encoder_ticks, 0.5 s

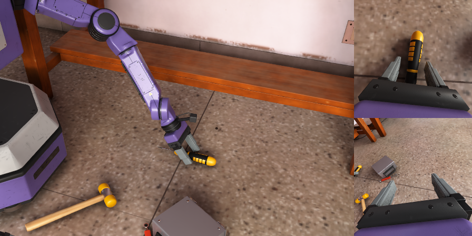R joints 133 26 -27 110 125 -59 40, 529 -423 297, 77 29 -57, 34 -94 -1, 94. L joints 65 27 56 49 -123 -16 -110, 648 284 23, 57 -4 -82, -7 -100 -1, 63. Torso joints 151. Camera 937 -729 1029, -25 74 -62, 94 33 1
3565,2342,1736,3296,3474,1375,2500,94,2791,2351,2686,2602,643,1866,793,63,151

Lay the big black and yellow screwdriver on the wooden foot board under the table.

3565,2342,1736,3296,3474,1375,2500,94,2791,2351,2685,2601,644,1866,793,0,151
